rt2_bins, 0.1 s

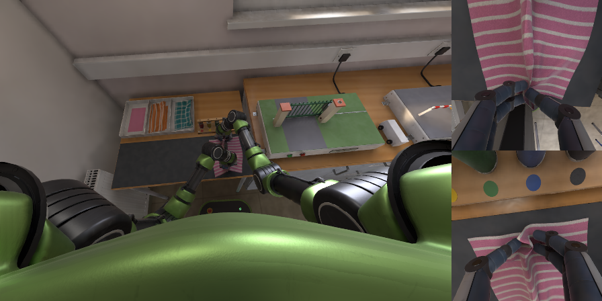R 550 -16 19, 0 0 -100, 1 -100 0, 17, tips 0 -17 145, 12 18 146, -12 17 146. L 363 -30 48, 0 0 -100, 2 -100 0, 0, tips 0 5 143, 12 -7 145, -12 -7 145. Base. Head -3 66. Camera 93 -3 877, 40 -2 -91, -5 -100 0

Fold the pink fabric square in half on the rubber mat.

0 128 128 128 128 128 128 239 128 132 125 128 125 126 128 124 126 128 128 128 128 128 128 255 128 128 128 128 128 128 128 128 128 128 128 128 128 128
